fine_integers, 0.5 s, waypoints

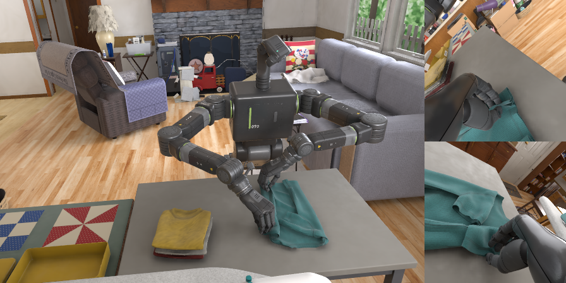R 617 -112 817, 7 8 -99, 64 76 10, 9, tips 15 33 125, 21 57 126, 4 56 126, -13 56 122, -28 58 110. L 377 -39 816, -1 -6 -100, 8 99 -6, 0, tips 16 -42 122, 21 -57 124, 4 -57 123, -12 -55 122, -28 -57 109. Base. Camera 1477 -327 1547, -90 6 -42, 8 100 -4
61687,-11182,81701,10639,29122,1470,931,1479,3260,12479,2111,5746,12599,374,5636,12572,-1276,5566,12212,-2771,5823,10961,37716,-3875,81591,-1318,-31293,908,0,1580,-4232,12167,2119,-5700,12405,398,-5738,12350,-1244,-5529,12151,-2805,-5729,10894,0,0,0

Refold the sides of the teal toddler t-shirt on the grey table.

61666,-11135,81571,10619,29127,1481,0,1489,4230,12442,2125,4688,12442,372,4702,12519,-1279,4663,12189,-2786,4921,10968,37658,-4450,81505,-1348,-31286,891,0,1671,-5372,11723,2065,-4844,12136,392,-5385,12291,-1245,-5441,12152,-2705,-5641,10895,-13,-2,0
